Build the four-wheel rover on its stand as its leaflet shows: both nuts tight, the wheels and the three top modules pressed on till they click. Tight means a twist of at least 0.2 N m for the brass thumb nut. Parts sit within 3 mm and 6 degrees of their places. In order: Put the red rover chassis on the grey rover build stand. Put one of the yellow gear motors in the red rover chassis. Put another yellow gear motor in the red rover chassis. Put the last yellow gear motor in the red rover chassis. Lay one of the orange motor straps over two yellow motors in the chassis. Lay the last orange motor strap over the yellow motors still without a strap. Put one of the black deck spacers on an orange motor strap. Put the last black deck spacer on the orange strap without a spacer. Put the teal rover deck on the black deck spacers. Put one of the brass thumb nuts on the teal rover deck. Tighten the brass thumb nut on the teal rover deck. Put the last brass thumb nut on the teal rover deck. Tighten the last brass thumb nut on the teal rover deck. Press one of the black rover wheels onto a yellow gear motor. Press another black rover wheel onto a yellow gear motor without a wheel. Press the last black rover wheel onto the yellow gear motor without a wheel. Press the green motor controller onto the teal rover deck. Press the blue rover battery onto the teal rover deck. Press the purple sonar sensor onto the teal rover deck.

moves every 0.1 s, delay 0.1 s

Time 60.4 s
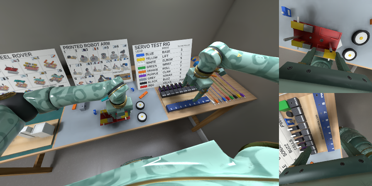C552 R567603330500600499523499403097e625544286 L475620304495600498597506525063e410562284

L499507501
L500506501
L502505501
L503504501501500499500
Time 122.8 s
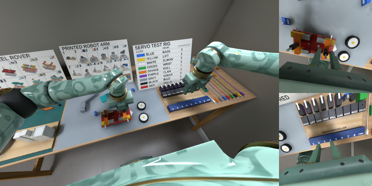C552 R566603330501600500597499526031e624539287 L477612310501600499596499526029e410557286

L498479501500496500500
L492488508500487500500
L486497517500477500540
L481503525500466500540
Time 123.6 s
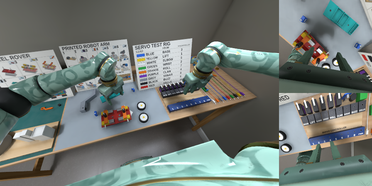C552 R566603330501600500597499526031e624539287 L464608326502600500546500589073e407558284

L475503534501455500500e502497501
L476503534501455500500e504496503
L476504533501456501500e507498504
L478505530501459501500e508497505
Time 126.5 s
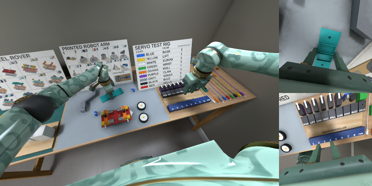C552 R566604330501600500597499526031e624539287 L449635348500600502446499584055e417567285

hold
L500492500
L500482500
L500467500
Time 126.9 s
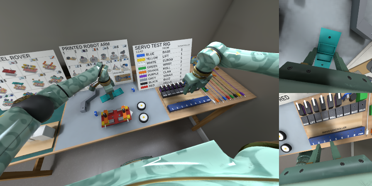C552 R566604330501600500597499526031e624539287 L449633348500600502446498584055e416566285

L500455500
L500448499
L503448494500501499500
L509458476500503499500
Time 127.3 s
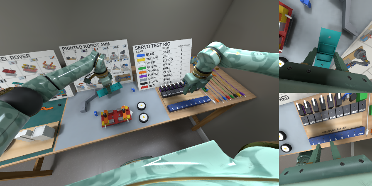C552 R566604330501600500597499526031e624539287 L449614348500600502446498584055e410555286

L515472457499505500500
L519485445499507500500
L522494441499510500500
L524498442498512500500
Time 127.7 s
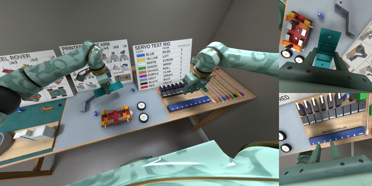C552 R566604330501600500597499526031e624539287 L455603330500600503454497589055e400553282

L524499445498513500500
L522501454499511500500
L517503464499509500500
L510505478499506500500
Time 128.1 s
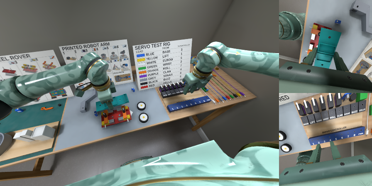C552 R566604330501600500597499526031e624539287 L465603309500600503469497595055e399555280

L505507490
L502505497
hold
L500500500
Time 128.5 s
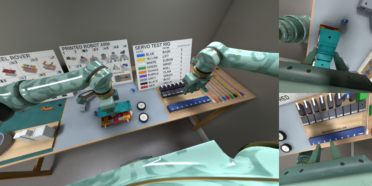C552 R566604330501600500597499526031e624539287 L467606305500600502473498596055e399556280

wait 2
L500501500
L500503500
L500505500
L500506500
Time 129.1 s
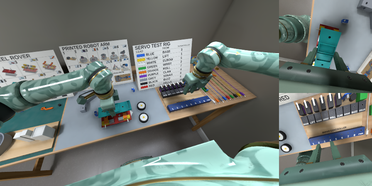C552 R566604330501600500597499526031e624539287 L467607306500600502473498596055e399557280

L500506500
L501506499
L500504500
hold
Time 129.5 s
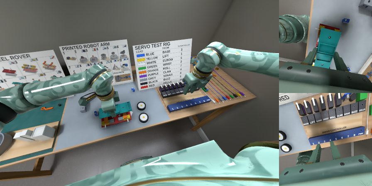C552 R566604330501600500597499526031e624539287 L467610306500600502473498596055e400559280

hold
hold
L500503500
L500506499
L501507499
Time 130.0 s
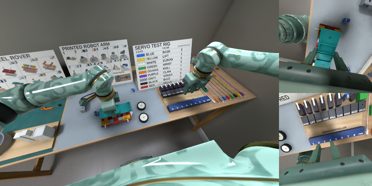C552 R566604330501600500597499526031e624539287 L467611306500600502473498596055e400560279

L501506499
hold
L500500500
hold
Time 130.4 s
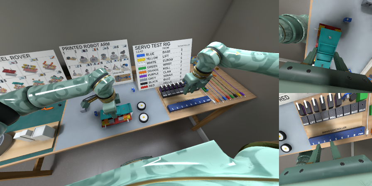C552 R566604330501600500597499526031e624539287 L467612306500600502473498596055e400560279

hold
L500500500500500500515
L500500500500500500514
hold
L500500499
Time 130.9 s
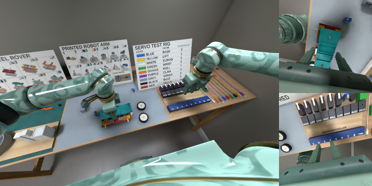C552 R566604330501600500597499526031e624539287 L467613306500600502473498596069e400560279

hold
hold
hold
L500490500
L499481499
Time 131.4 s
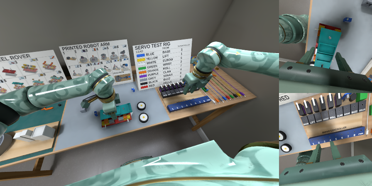C552 R566604330501600500597499526031e624539287 L467611306500600502473498596069e400560279

L496482498
L490488497
L476493494
L462496490
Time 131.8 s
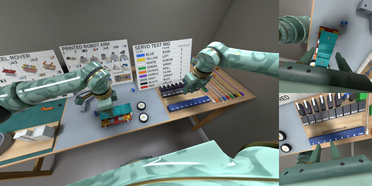C552 R566604330501600500597499526031e624539287 L462606304500600502473498596069e395556277

L451497488
L446497487
L444497486
L444497485
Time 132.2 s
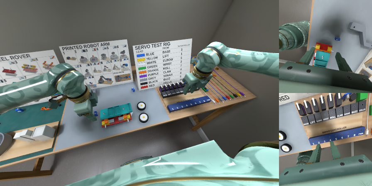C552 R566604330501600500597499526031e624539287 L440604299501600502473498596069e378553261

L443496484
L442497485
L441497486
L442497486
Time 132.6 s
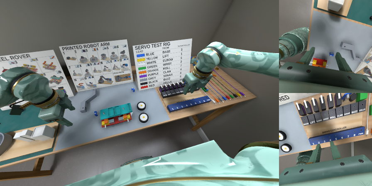C552 R566604330501600500597499526031e624539287 L415603293501600502473498596069e367548239

L445497486
L450498487
L463498490500500500500
L478499493
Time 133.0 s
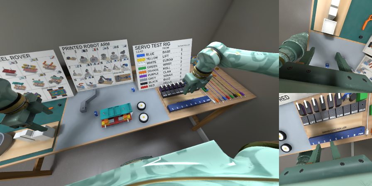C552 R566604330501600500597499526031e624539287 L394602288501600502473498596069e363545223

L491499497
L497499499
hold
hold
hold
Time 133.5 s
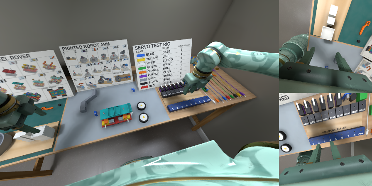C552 R566604330501600500597499526031e624539287 L392602287501600502473498596069e363544221

B499497503
B497491509
B496484516
B495477523
B493470529
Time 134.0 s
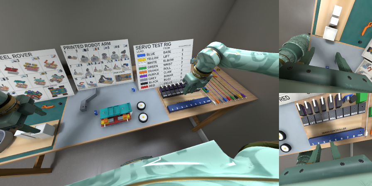C552 R567603330501600500597499526031e625539289 L392602287501600502473498596069e365544220

B491464534
B491460539
B490456543
B489453546
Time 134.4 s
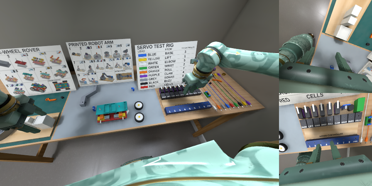C552 R566604330501600500597499526031e626539290 L392602287501600502473498596069e366544219

B489450548
B489449550
B489449550
B489450549
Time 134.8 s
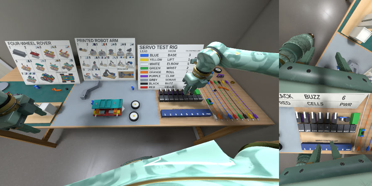C552 R566604330501600500597499526031e626539290 L392602287501600502473498596069e366544218

B489451547
B489454544
B490458540
B492463536
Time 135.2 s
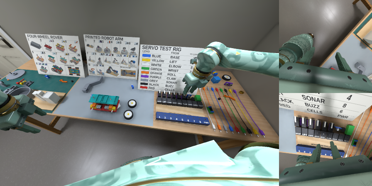C552 R566604330501600500597499526031e625539289 L392602287501600502473498596069e365544219

R499499500 B493468531
B494474526
B495481519
B497488512
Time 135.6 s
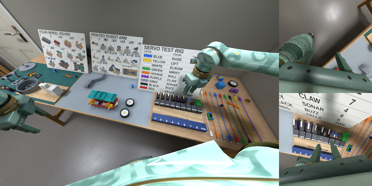C552 R566604330501600500597499526031e624539288 L392602287501600502473498596069e363544220

B498494506
hold
hold
hold
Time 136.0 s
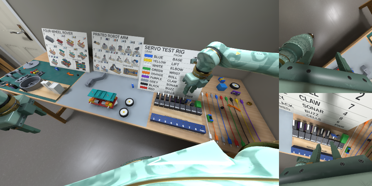C552 R566603330501600500597499526031e624539287 L392602287501600502473498596069e363544221

hold
R510501500499498500500
R522502499499495500500
R539504499498490499500
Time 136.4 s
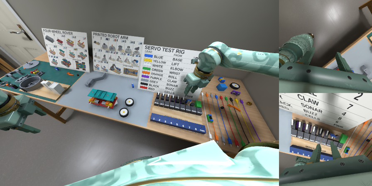C552 R571604330501600499596499529031e626540284 L392602287501600502473498596069e363544221

R553506499496486498500
R563505500495484498500
R566503500496483498511
R565502499496483497500
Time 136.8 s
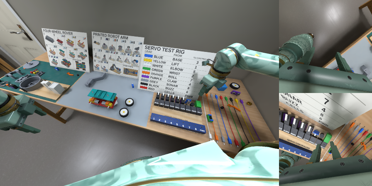C552 R596606330504600494587500550039e632540273 L392602287501600502473498596069e363544221

R565503499496483496500
R565504500496483496500
R565504501496483496500
R565504501497483496500
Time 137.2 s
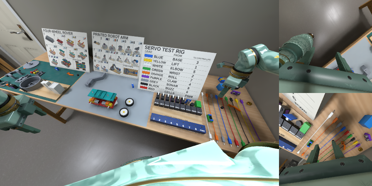C552 R623608330510599489572500570042e634540266 L392602287501600502473498596069e363544221

R565504502497483496500
R565504502497483495500
R564505503498483495500
R565504502498483495500
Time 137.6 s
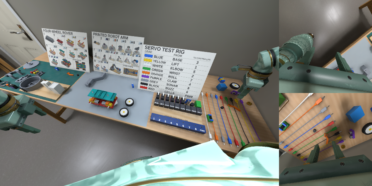C552 R651610330518598489553500585042e634540267 L392602287501600502473498596069e363544221

R566503502498482494500
R562503502499483494500
R554505501499486495500
R537511501500490496500
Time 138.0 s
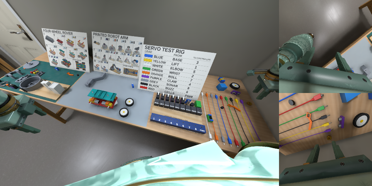C552 R677612331526596491531500595042e632542273 L392602287501600502473498596069e363544221

R520517502500494497500
R509525501
R504529501e493507515
R501525501
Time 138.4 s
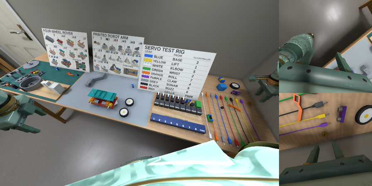C552 R683622331529595492526500596042e629545279 L392602287501600502473498596069e363544221

R500515501
R500508499
hold
hold
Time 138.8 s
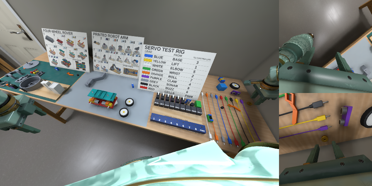C552 R683626331529595492526500596042e628546281 L392602287501600502473498596069e363544221

R500499500
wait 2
R500509499
R500518499
R500518499
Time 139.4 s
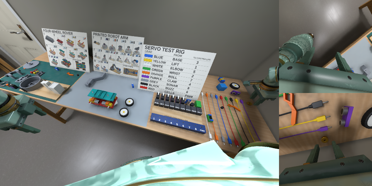C552 R683630331529595492526500596042e627548282 L392602287501600502473498596069e363544221

R500513499
R500506499
hold
hold
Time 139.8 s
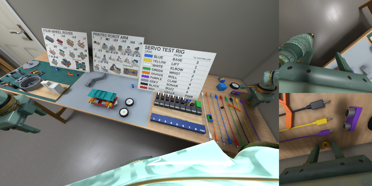C552 R683633331529595492526500596042e626550284 L392602287501600502473498596069e363544221

R500500500500500500474
hold
hold
hold
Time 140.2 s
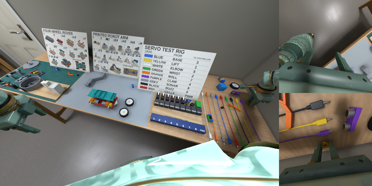C552 R683633331529595492526500596024e625551284 L392602287501600502473498596069e363544221

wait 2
R501490499
R501479499
R500463499
R497452499
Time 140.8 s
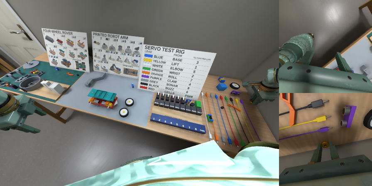C552 R683625331529595493526499596024e628546279 L392602287501600502473498596069e363544221

R486454499500497500500
R473465500500494500500
R456479500500492500500
R443490500499489501500
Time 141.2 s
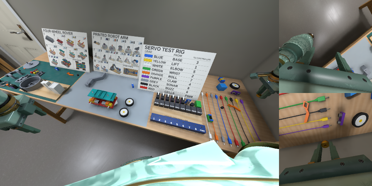C552 R672610331530595496519499598024e634541266 L392602287501600502473498596069e363544221

R437496501499488501500
R435499501499488501500
R435500501499487501500
R435500501500487501500
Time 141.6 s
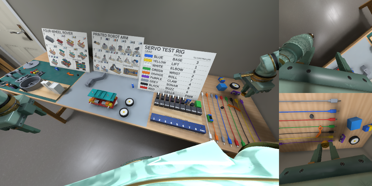C552 R645609331531595501501499600024e635540261 L392602287501600502473498596069e363544221

R435500501500487501500
R435500500499487501500
R435500500499487501500
R435500500499487501500
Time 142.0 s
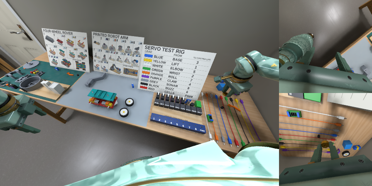C552 R619608332530595507482499598024e634540266 L392602287501600502473498596069e363544221

R434499499499487501500
R434499499500487501500e488502533
R435499499500487500500e484499538
R435498499499487500500
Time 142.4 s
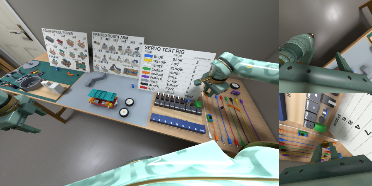C552 R591608332528595512464499593024e629541279 L392602287501600502473498596069e363544221

R435497499499487501500
R434498500499487501500
R434498500500487501500
R435498499500487501500
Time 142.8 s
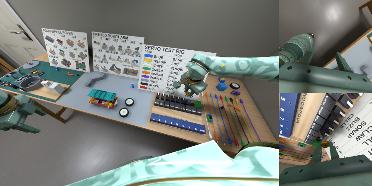C552 R564607332526595517447500585024e616541298 L392602287501600502473498596069e363544221

R435499499500487501500
R434500499500487500500
R434500500500487500500
R436500501500487501500
